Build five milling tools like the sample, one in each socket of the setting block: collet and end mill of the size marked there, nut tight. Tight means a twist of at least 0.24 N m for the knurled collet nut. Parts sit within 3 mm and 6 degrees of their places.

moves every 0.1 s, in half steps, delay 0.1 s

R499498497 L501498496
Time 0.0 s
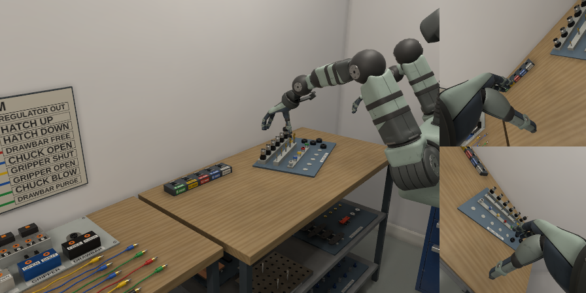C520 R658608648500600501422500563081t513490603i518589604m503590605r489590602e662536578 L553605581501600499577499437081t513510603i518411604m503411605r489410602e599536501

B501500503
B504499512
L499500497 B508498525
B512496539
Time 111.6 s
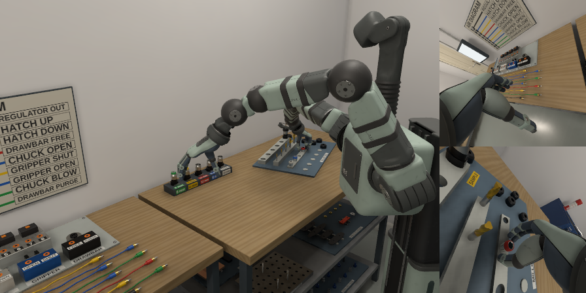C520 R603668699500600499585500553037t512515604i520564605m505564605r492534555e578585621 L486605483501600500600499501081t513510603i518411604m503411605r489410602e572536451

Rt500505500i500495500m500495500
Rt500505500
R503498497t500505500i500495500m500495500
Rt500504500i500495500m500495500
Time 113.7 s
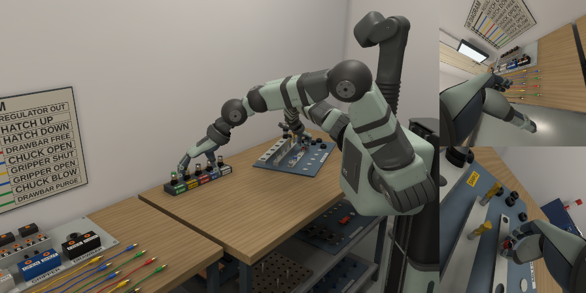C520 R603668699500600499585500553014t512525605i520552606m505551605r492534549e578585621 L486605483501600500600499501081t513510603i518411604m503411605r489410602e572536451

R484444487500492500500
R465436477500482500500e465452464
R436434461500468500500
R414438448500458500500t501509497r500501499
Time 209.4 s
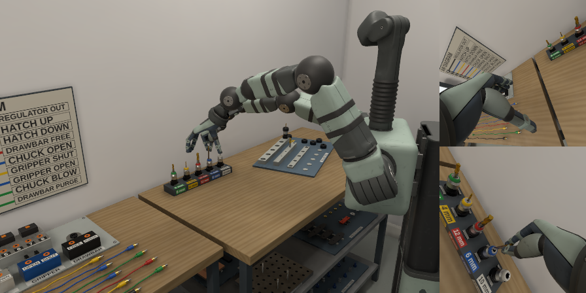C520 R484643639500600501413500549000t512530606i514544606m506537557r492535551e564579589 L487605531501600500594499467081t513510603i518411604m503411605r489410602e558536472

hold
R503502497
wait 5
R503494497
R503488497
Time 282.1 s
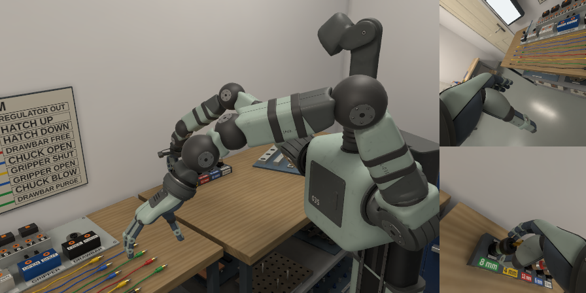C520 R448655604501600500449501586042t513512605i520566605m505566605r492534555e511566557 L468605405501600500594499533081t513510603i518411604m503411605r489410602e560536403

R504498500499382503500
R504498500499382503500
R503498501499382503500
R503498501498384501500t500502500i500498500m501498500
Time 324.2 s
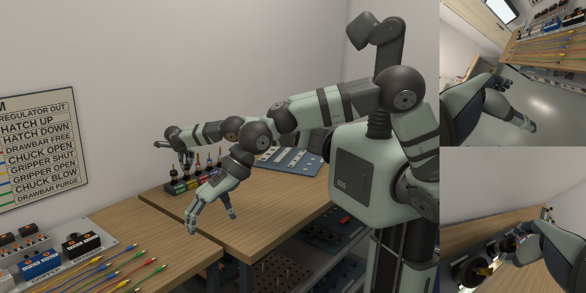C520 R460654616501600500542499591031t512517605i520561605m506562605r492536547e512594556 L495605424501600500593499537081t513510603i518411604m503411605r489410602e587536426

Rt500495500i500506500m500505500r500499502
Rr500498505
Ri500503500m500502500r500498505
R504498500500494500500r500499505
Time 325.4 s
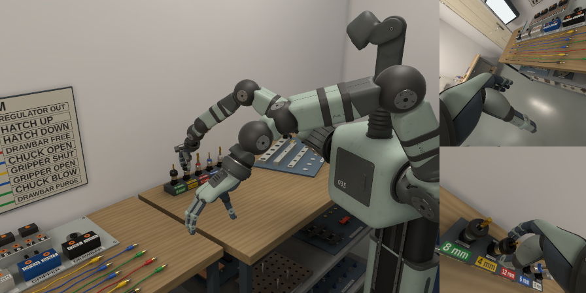C520 R460654616500600501444500583041t512512605i520566605m506566605r492534555e523565564 L495605424501600501593499537081t513510603i518411604m503411605r489410602e587536426

R504498500499392503500
R504498500499394503500
R504498500499390503500
R503498498498394501500t500502500i500498500m500498500
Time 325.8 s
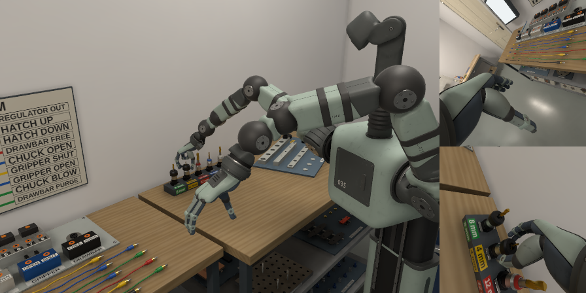C520 R460654615500600500402499520041t512512605i520566605m506566605r492534555e532564577 L495605424501600500593499537081t513510603i518411604m503411605r489410602e587536426

R504500500500404500500t500505500i500495500m500495500
R504500500500418500500t500505500i500495500
R507498501500440500500t500505500i500495500m500495500
R508496502501462502500t500505499i500499499m500499499
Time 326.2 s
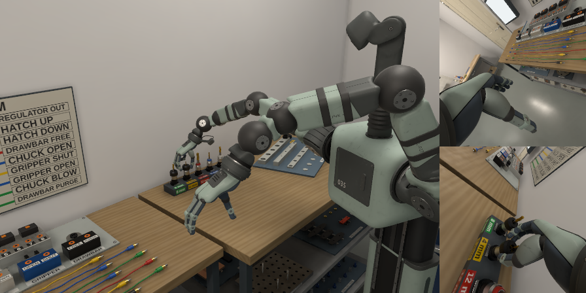C520 R460655615500600500410500457034t513515605i520562605m506562605r492534555e535581590 L495605424501600500593499538081t513510603i518411604m503411605r489410602e587536426

R507496501501492502500t501516497i499494499m499494498r500500498
R503498498500520500500t502527491i499489497m499489496
R502496495499548498500t502527490i499488497m499487495r500500498
R501496497500568500500t501519493i499493498m500490496r500500498
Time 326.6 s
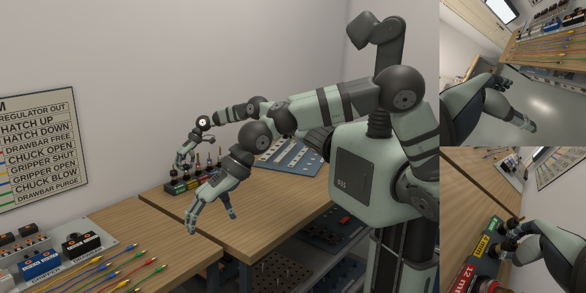C520 R461655615500600500410500457026t514521604i520558604m505560605r492534554e536586592 L495605424501600500593499537081t513510603i518411604m503411605r489410602e587536426

R503496501500586500500t501521493i498490498m500486496r500500498
R503494501502600499500t500520494m500487496r500500498
R504496503502606499500t500515496i499493499m500489497r500500498
R503496501503608498500t500511498i500496499m500493498r500500498
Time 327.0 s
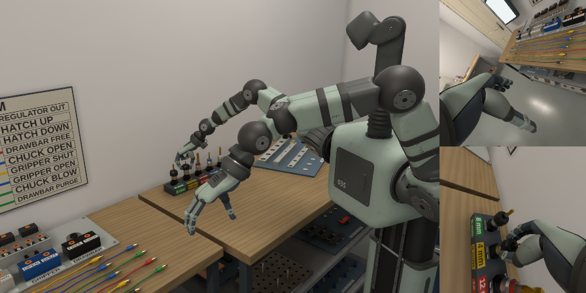C520 R460655615500600500402500519025t513521604i520557605m505560605r492534551e532568580 L495605424501600500593499538081t513510603i518411604m503411605r489410602e587536426

R504496500502608499500t501509498i500498499m500494498r500500498
R504498500502606499500t501508499i499499500m500495499r500500498
R504498500501608497500t502506499i499500500m500496499r500501498
R504498500501606497500i499499500m500494499
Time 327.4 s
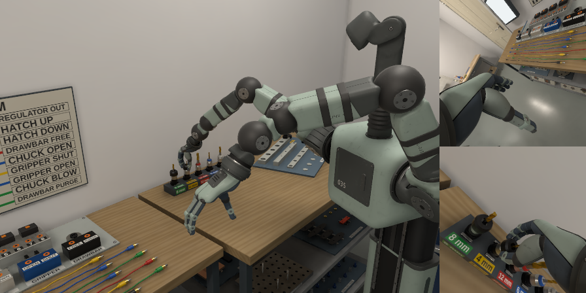C520 R460654616500600500442500582027t512520604i520558605m505561605r492534549e525563566 L495605424501600500593499538081t513510603i518411604m503411605r489410602e587536426

R505498502502608499500m500495499
R505498502502604499500t500505499m500494498r500501500
R504498500502592499500t500504499
R505498497500572500500t500503500i500499500m500496499
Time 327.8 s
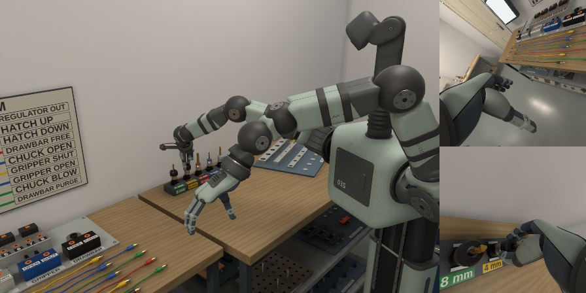C520 R460654616501600500514500599027t513519604i520558605m505561605r492536548e516577557 L495605424501600500593499537081t513510603i518411604m503411605r489410602e587536426

R507498496500544500500t500502500m500499500
R507496496500522500500t501501500i500501500m500501500r500499500
Rt501500500i500501500m500501500
Ri500501500m500502500
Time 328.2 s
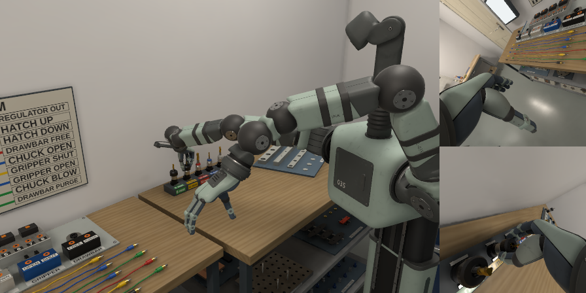C520 R460655616501600500542500591030t514518605i520559605m505561605r492535548e512593555 L495605424501600500593499537081t513510603i518411604m503411605r489410602e587535426

Rt500499500i500501500
Rt499497500i500503500m500504500
Rt499494500i500506500m500505500r500500502
Rt499495500m500503500r500499505
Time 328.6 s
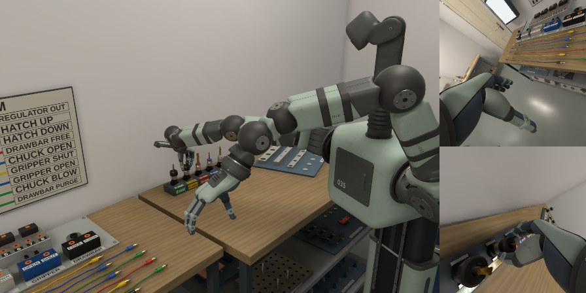C520 R460654616501600500542500591037t514515605i520563605m505565605r492535548e512594556 L495605424501600500593499537081t513510603i518411604m503411605r489410602e587536426

Ri500503500
R504498500500488500500r500499505
R504498500500464500500
R504496500500438500500
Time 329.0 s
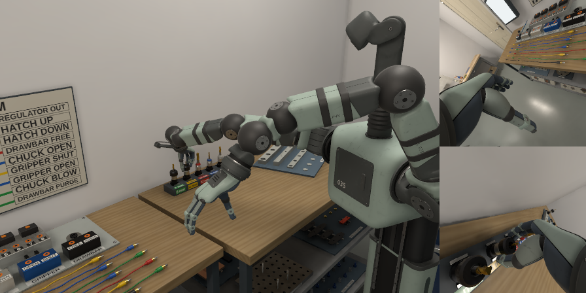C520 R460655616501600500536500593042t513512605i520566605m505566605r492534554e512592555 L495605424501600500593499537081t513510603i518411604m503411605r489410602e587536426

R503496498500414500500
R503496496499400503500r500500501
R503498496499394503500e549420542
R503498496499394503500
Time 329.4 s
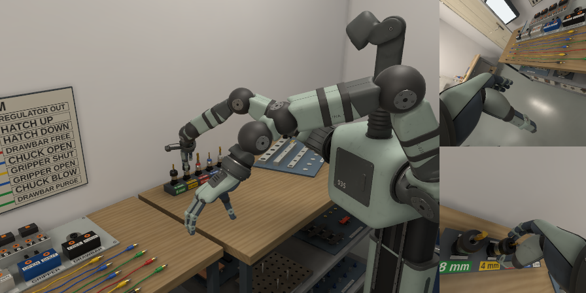C520 R460654616501600500474500597042t513512605i520566605m505566605r492533555e519571560 L495605424501600501593499537081t513510603i518411604m503411605r489410602e587536426

R503498498498394501500
R502498499498394501500
R504498500499392503500
R505498502499392503500
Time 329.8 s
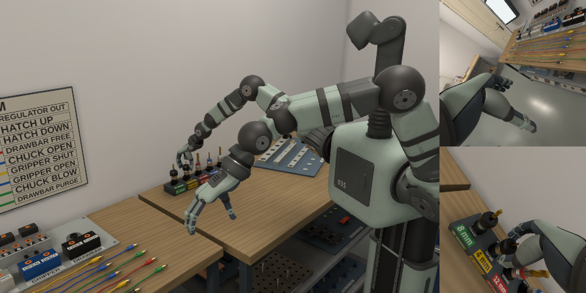C520 R460654615500600500414500551042t513512605i520566605m505566605r492533556e529563571 L495605424501600500593499537081t513510603i518411604m503411605r489410602e587536426

R504498500498392501500
R504498500500394500500t500503500i500497500m500497500
R504500500501406502500t500505500i500495500m500495500
R504500500500424500500i500495500m500495500
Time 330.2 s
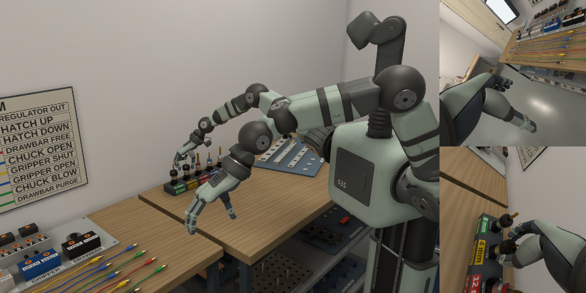C520 R460654615500600500402500478039t513513605i520565605m505565605r492533556e534573585 L495605424501600500593499537081t513510603i518411604m503411605r489410602e587536426

R507498501500446500500t499502500i500495500m500495500
R508496502501472502500t500508499i500498500m500498499r500500499
R506496499500500500500t501520495i499493498m500493497r500500498
R504496495500528500500t502527492i499490497m499490496r500500497
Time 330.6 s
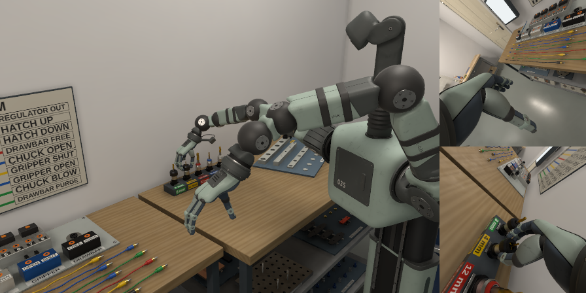C520 R460655616499600501415500448029t513518605i520559605m505560605r492534555e536588593 L495605424501600500593499537081t513510603i518411604m503411605r489410602e587536426

R502496495500554500500t501522493
R501494497500574500500t502522493i499489497m499487496r500500498
R503494501500592500500t502520494i499490498m500488497r500500498
R503494501502604499500t502518495i499491498m500489497r500500498
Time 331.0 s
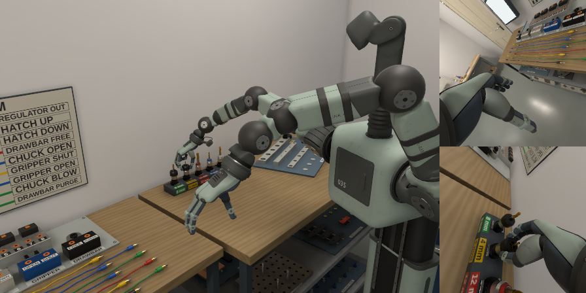C520 R460655615500600500401500487026t512520604i520558605m505560605r492534552e534575586 L495605424501600500593499538081t513510603i518411604m503411605r489410602e587536426

R503496501502608499500t502515496i499493499m500492498r500500498
R503496501502608499500t502510498i499496499m500494498r500500498
R503496501502608499500t502507499i499497500m500496499r500500498
R504496500502606499500t501505499i499498499m500497499r500501498
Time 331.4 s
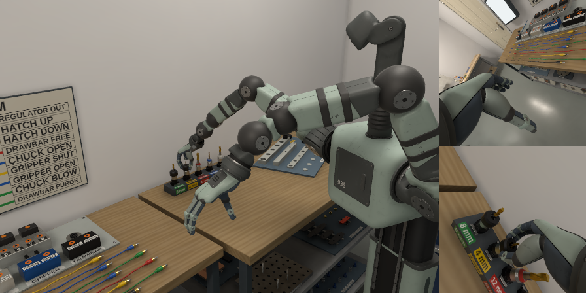C520 R460655616500600500419500559027t513519604i520558605m505560605r492534550e529563571 L495605424501600500593499538081t513510603i518411604m503411605r489410602e587536426

R504496500502608499500t501504499i500499499r500501499
R504498500502608499500t501503499m500498499r500501500
R504498500502608499500t501504499i500498500m500497499r500501502
R504496500502602499500t501509499i499496500m500495499
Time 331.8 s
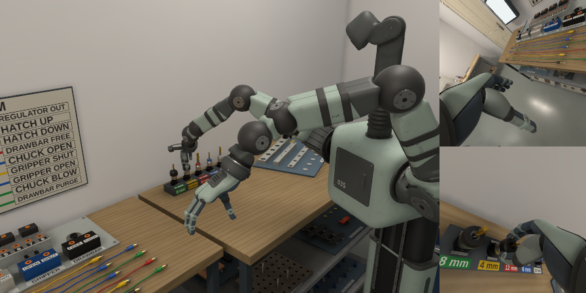C520 R460655616500600500493500600029t513518604i520559605m505560605r492535549e517573558 L495605424501600500593499537081t513510603i518411604m503411605r489410602e587536426

R504496500502586499500t501515497i499494499m500492498r500501500
R505498497500562500500t501510498i499496499m500495498r500500499
R505498497500536500500t500501500i500500499m500499500
R507496496500518500500t500499500i500501500m500501500
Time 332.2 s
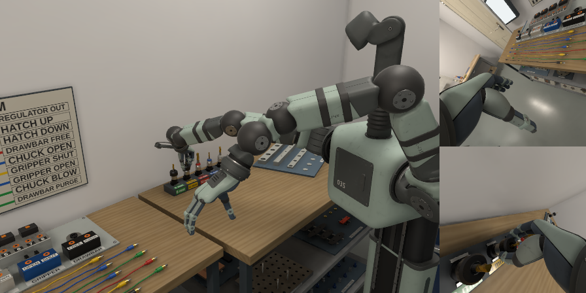C520 R460655616500600500538500593028t513519604i520558605m505560605r492535549e513589555 L495605424501600500593499537081t513510603i518411604m503411605r489410602e587535426

Rt500498500i500502500m500501500
Rm500502500
Rt500499500i500502500m500502500
Rt500496500i500504500m500505500
